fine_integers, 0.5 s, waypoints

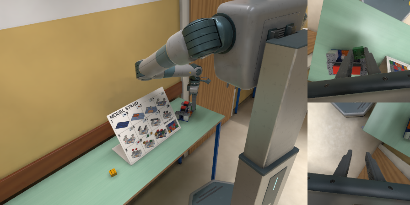R 366 -304 206, 0 0 -100, 83 56 0, 39. L 436 -46 108, -1 1 -100, -71 71 1, 30. Base. Camera -449 701 853, 76 -39 -52, -49 -87 -8
36583,-30416,20567,14727,27747,8,3945,43648,-4576,10754,12006,-28987,-120,3049,0,0,0

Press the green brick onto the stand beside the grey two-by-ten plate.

36576,-30397,20574,14724,27749,12,3887,52501,-10446,8734,9282,-30003,53,2053,10,-11,-3
